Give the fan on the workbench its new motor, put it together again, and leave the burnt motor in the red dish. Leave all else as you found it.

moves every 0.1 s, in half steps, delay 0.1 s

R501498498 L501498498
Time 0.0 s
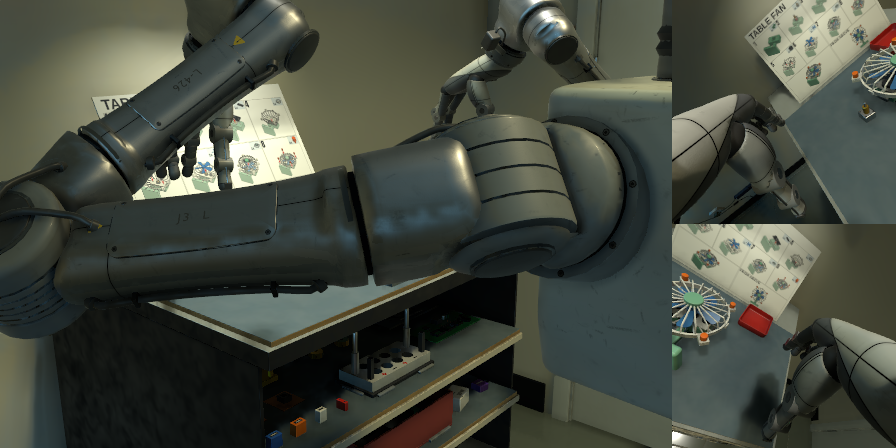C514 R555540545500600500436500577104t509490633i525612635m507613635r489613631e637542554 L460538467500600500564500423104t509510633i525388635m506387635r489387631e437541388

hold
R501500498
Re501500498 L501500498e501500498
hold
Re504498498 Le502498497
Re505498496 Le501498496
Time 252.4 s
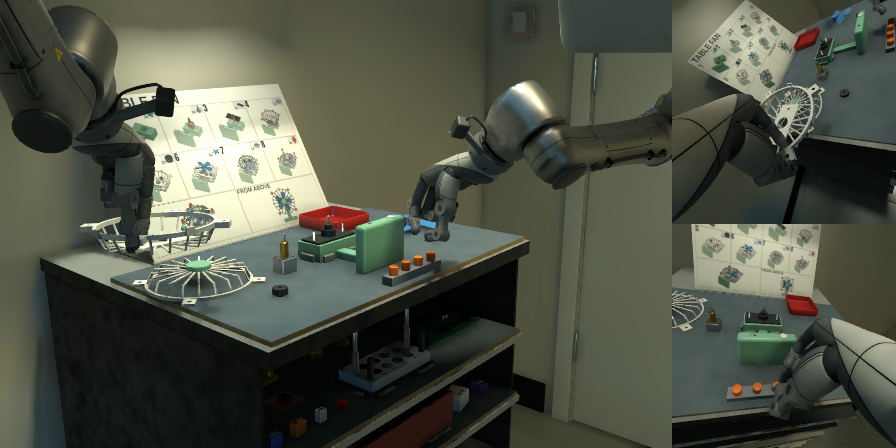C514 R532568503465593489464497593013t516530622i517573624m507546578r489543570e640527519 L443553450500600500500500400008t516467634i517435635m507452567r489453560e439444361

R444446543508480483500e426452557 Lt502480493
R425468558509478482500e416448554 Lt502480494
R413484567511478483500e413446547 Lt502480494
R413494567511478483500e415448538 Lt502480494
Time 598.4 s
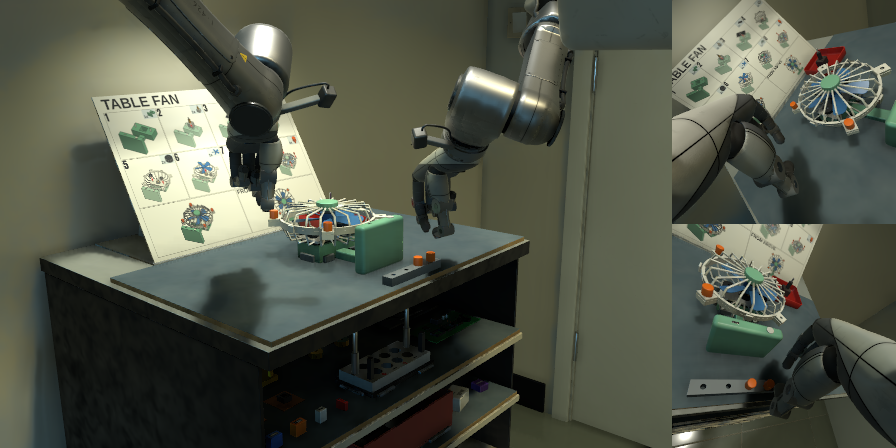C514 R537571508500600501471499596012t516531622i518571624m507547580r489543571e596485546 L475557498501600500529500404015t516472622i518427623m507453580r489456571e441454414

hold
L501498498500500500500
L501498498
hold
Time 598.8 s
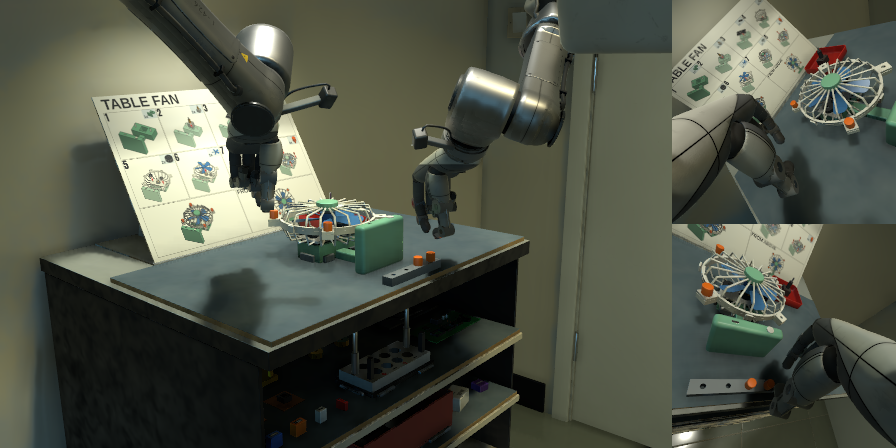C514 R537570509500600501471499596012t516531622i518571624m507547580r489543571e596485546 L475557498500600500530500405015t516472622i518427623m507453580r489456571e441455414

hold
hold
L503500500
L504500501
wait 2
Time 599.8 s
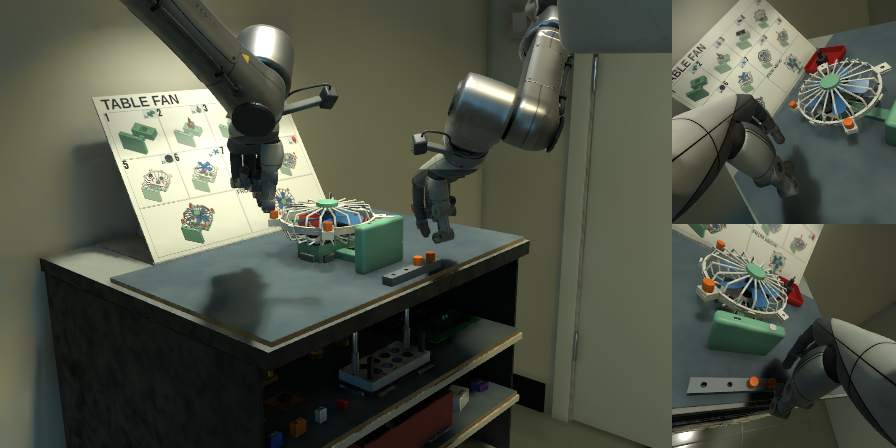C514 R537573509500600500471500596012t516531622i518571624m507547580r489543571e596486545 L475557498500600500530500405015t516472622i518427623m507453580r489456571e441455415

R501536498
R501520498
R503506500
hold
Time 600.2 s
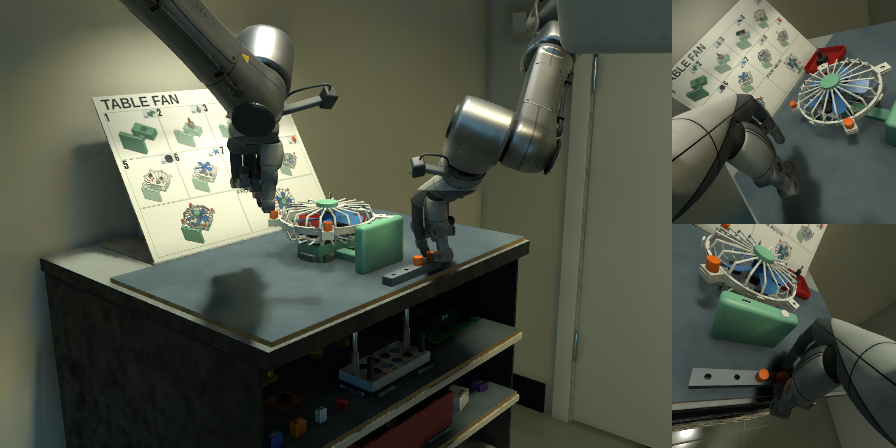C514 R537580509500600500471500596012t516531622i518571624m507547580r489543571e596491543 L475557498500600500530500405015t516472622i518427623m507453580r489456571e441455415

hold
R501498498t500502500i500498500
Rt501505500i500495500
Rt501505500
R501498498t501505500i501495500
Rt501505500i501495500
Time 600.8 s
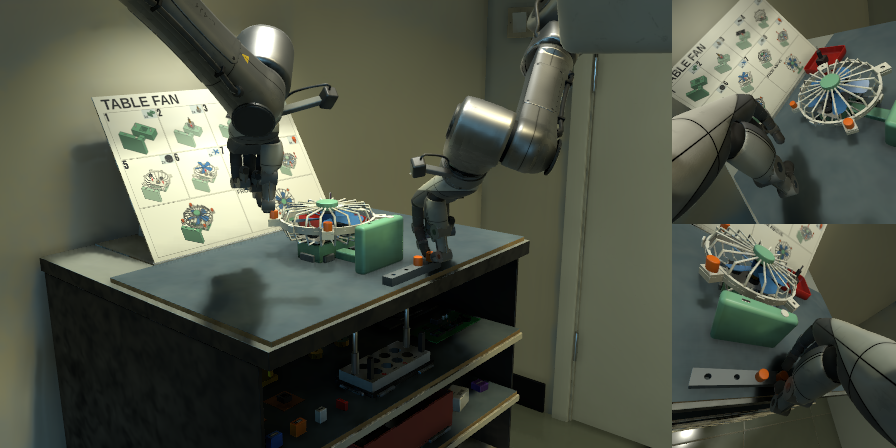C514 R537580509500600500471500596006t517535622i518567624m507547580r489543571e597491543 L475557498500600500530500405015t516472622i518427623m507453580r489456571e441455415

Rt501505500i501495500
Rt500501500i500499500
Rt500503499i500496498m500500499r500500499
Rt500504498m500500497r500500497
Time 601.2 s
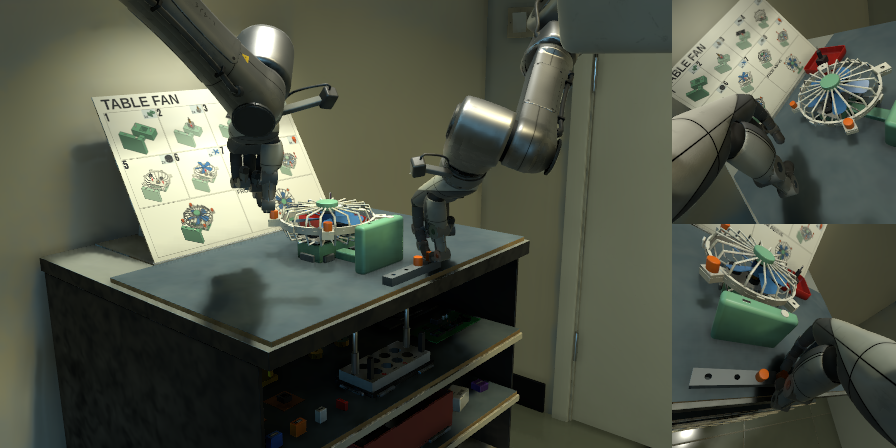C514 R537580508500600500471500596002t518538623i519564625m507547580r489543571e596491543 L475557498500600500530500405015t516472622i518427623m507453580r489456571e441455415

Rt501505498i501495498m500500496
Rr500500497
Rm500500497r500500497
Rt500505499m500500497r500500497
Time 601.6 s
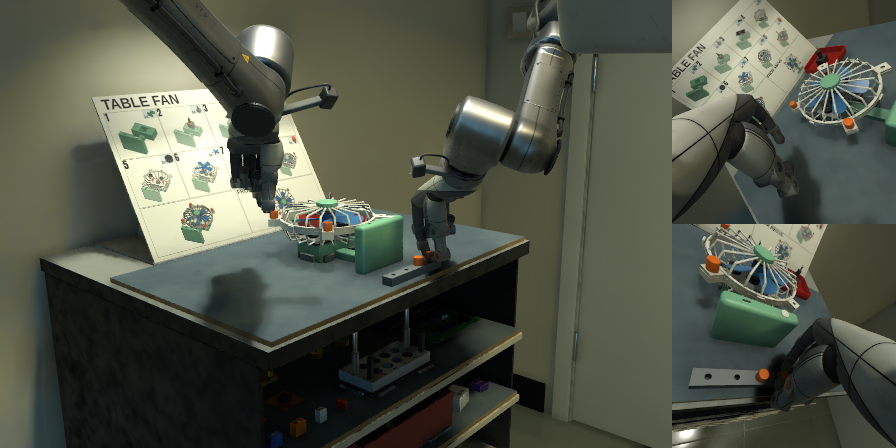C514 R537580508500600500471500596001t518538622i519564624m507547576r489543568e596491543 L475557498500600500530500405015t516472622i518427623m507453580r489456571e441455415

hold
Rm500501498r500501498
hold
hold
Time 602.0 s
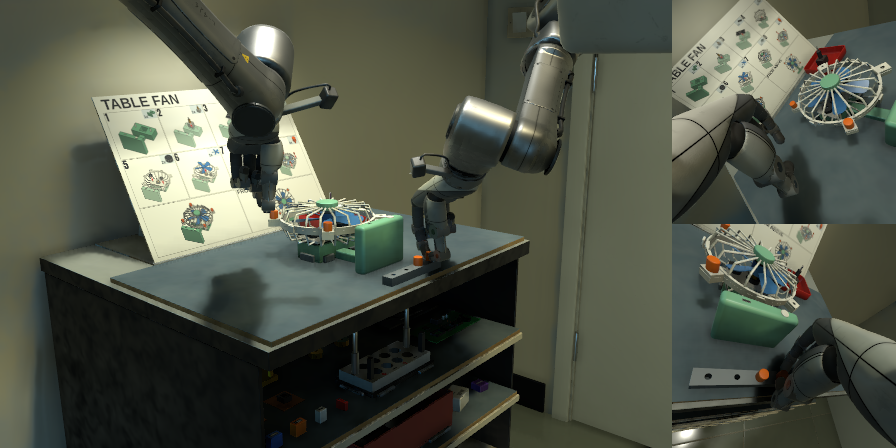C514 R537580508500600500471500596001t518538623i519564624m507547573r489544565e596491543 L475557498500600500530500405015t516472622i518427623m507453580r489456571e441455415

R501480498e494484505
R501460498e494472511
R503450500e499470512
R503448500500502500500e499470512
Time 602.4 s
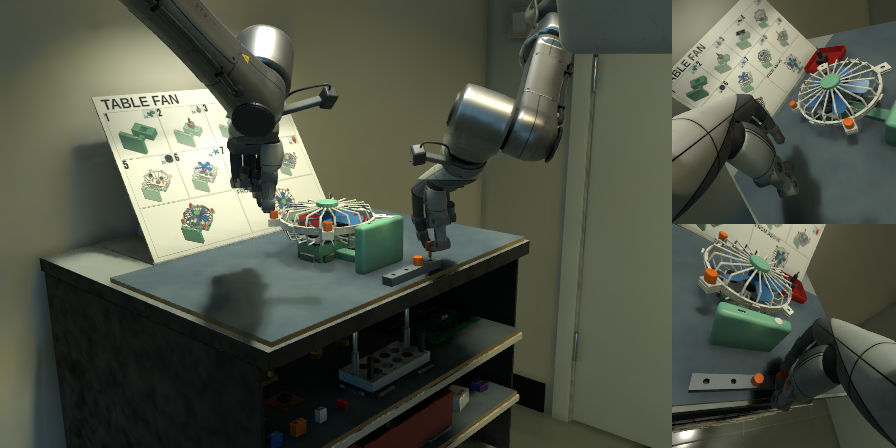C514 R537575508500600500471500596001t518538623i519564624m507548572r489544564e596488545 L475557498500600500530500405015t516472622i518427623m507453580r489456571e441455415

R499438502500506500500e496464512
R495430506500510500500
R481436521501514498500
R468448541501516498500
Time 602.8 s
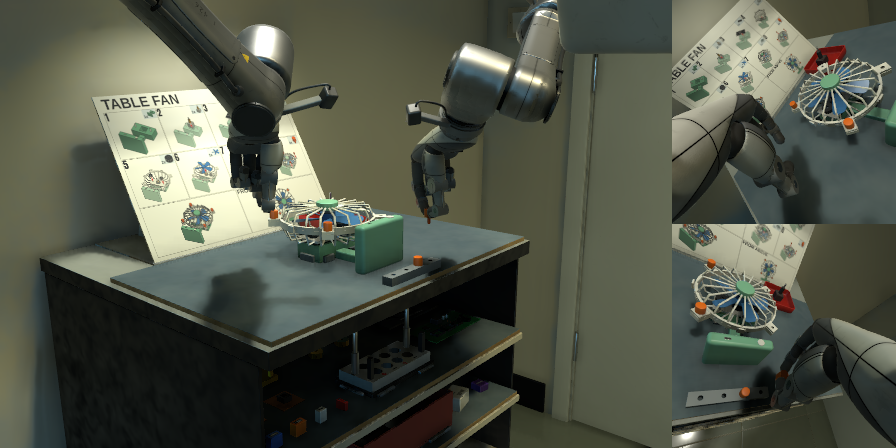C514 R536561510500600500476500597001t518538623i519564624m507548572r489544564e596481547 L475557498500600500530500405015t516472622i518427623m507453580r489456571e441455415

R451468561500518500500e488464506
R442490572500518500500e483472502
R446502567500518500500e480486497
R458508554502516501500
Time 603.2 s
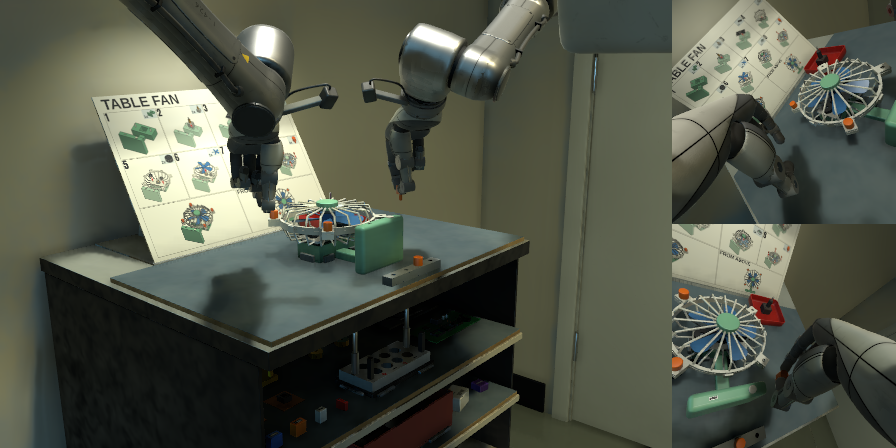C514 R525557523500600500489500599001t518538623i519564624m507548572r489544564e594475548 L475557498500600500530500405015t516472622i518427623m507453580r489456571e441455415

R473518535502510501500
R487528517502506501500
R496520505
R502506501
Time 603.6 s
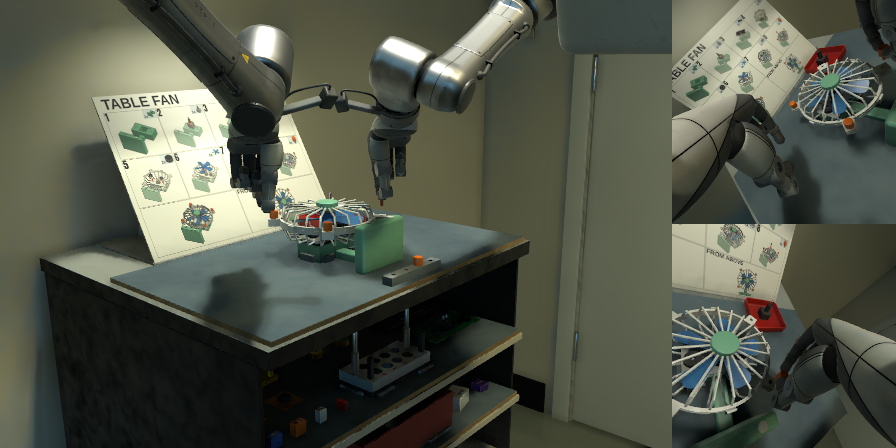C514 R520561530501600500497500600001t518538623i519564624m507548572r489544564e591476547 L475557498500600500530500405015t516472622i518427623m507453580r489456571e441455415

R503500500
hold
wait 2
R501502498
R500504500
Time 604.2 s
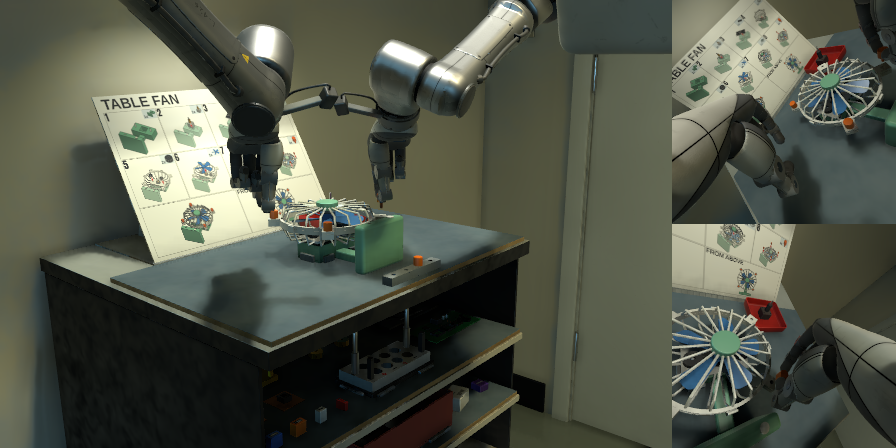C514 R520561530500600500497500600001t518538623i519564624m507548572r489544564e591477547 L475557498500600500530500405015t516472622i518427623m507453580r489456571e441455415

R500506500
R501506498
R501508498
R501506498
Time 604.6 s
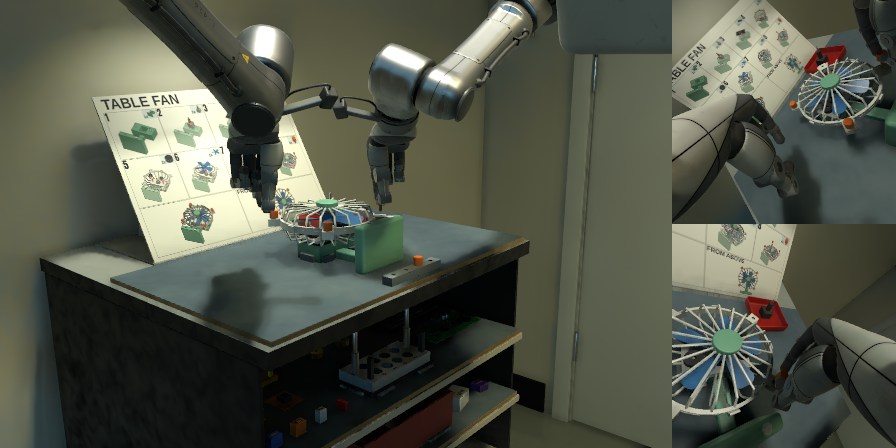C514 R519563530500600500497500600001t518538623i519564624m507548572r489544564e590478546 L475557498500600500530500405015t516472622i518427623m507453580r489456571e441455415

hold
R503500500
hold
hold
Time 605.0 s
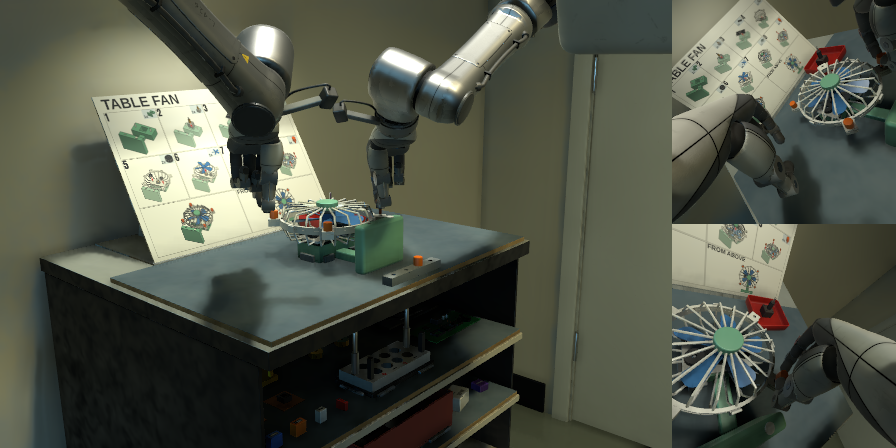C514 R519564530500600500497500600001t518538623i519564624m507548572r489544564e590479546 L475557498500600500530500405015t516472622i518427623m507453580r489456571e441455415

R501500498
R501504498
R501506498
R503504500
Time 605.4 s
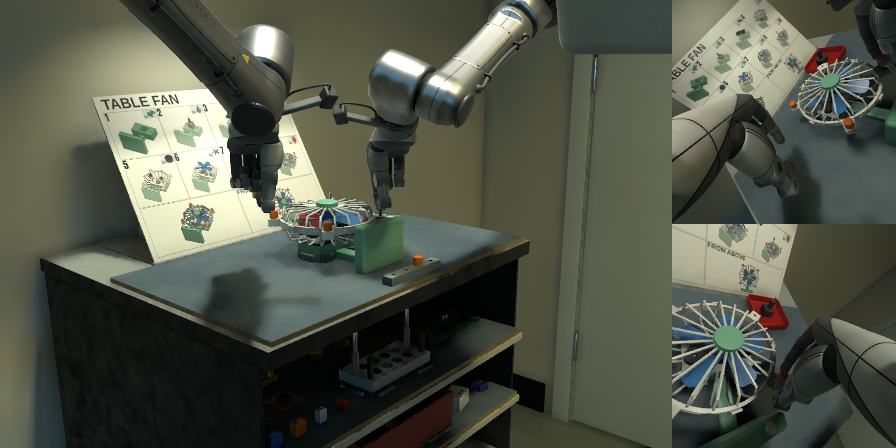C514 R519565530500600500497500600001t518538623i519564624m507548572r489544564e590479546 L475557498500600500530500405015t516472622i518427623m507453580r489456571e441455415

R503504500
R503504500
hold
R501500498m500500499r500501499
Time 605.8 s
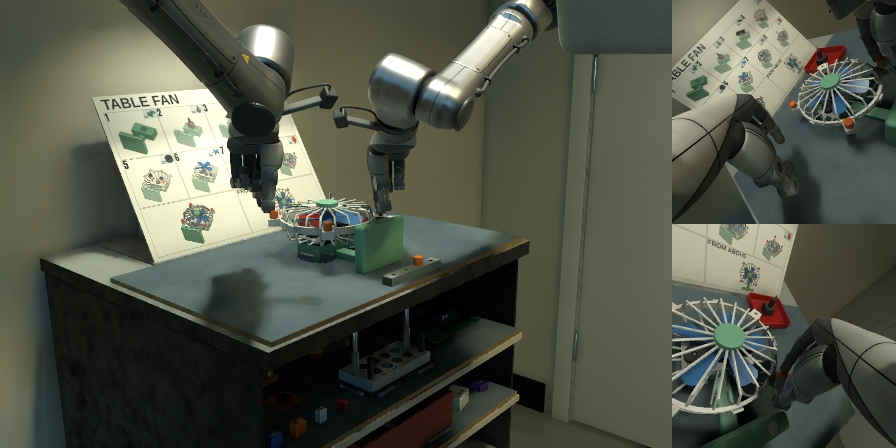C514 R519566530500600500497500600000t518539622i519563624m507548572r489544564e590480546 L475557498500600500530500405015t516472622i518427623m507453580r489456571e441455415

Ri500496498
hold
Rt501506498i501494497
R503500500t501509497i502491496
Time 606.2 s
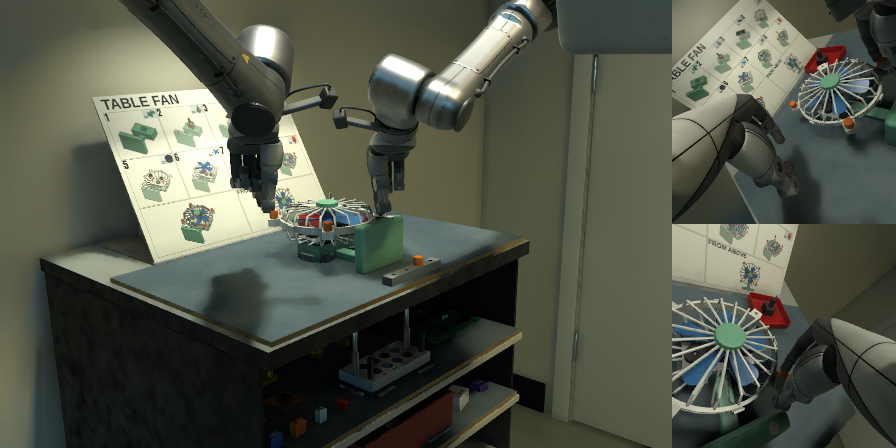C514 R519566530500600500497500600001t518539623i519564624m507548571r489545563e590480546 L475557498500600500530500405015t516472622i518427623m507453580r489456571e441455415

Rt501511496i502489495m500500498r500500499
R503502500t501511496r500501498
R501504498t501510496m500501497
R501504498t501511496r500501498
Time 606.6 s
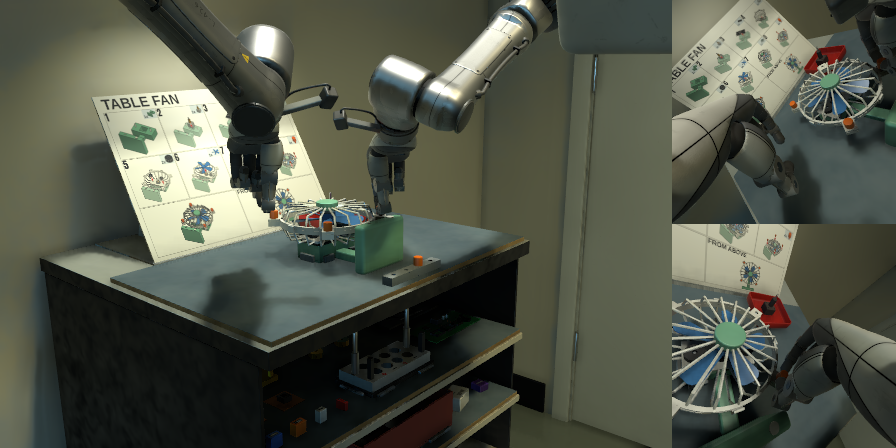C514 R519567530500600500497500600000t518539622i519563624m507548569r489546562e590481546 L475557498500600500530500405015t516472622i518427623m507453580r489456571e441455415

R503504500t501510496
Rt501510496e496496499
Rt501510497
Rt501511497
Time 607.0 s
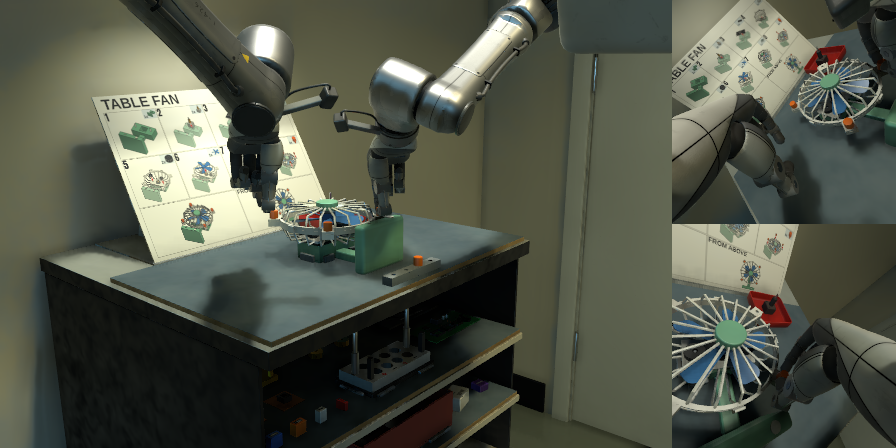C514 R520567530500600501497499600001t518539622i519563623m507549568r489547560e590481545 L475557498500600500530500405015t516472622i518427623m507453580r489456571e441455415

Rt501511497
R503498500t501511496
Rt501511496
Rt501511496
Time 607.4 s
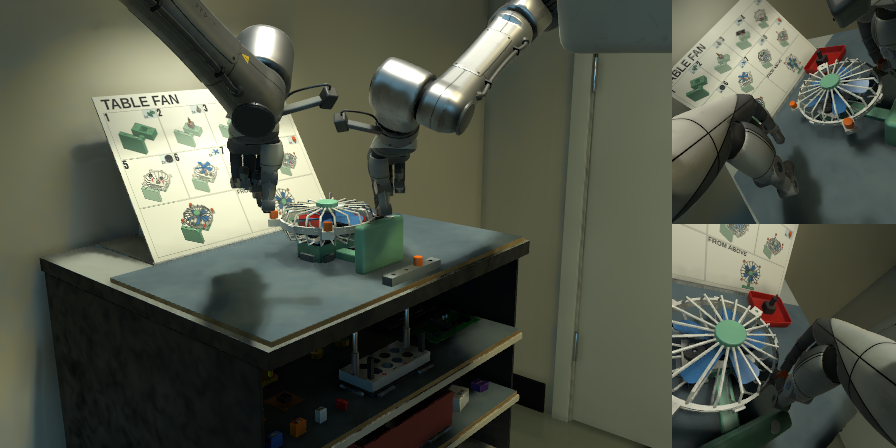C514 R520567530500600501497499600001t518539622i519563623m507549568r489547560e590480545 L475557498500600500530500405015t516472622i518427623m507453580r489456571e441455415

Rt501511496
Rt501511496
Rt500506498i501495498
R500500500t500501500i500499500
R500502500t500499500i500501500
hold
Rt500499500i500501500
Ri500501500
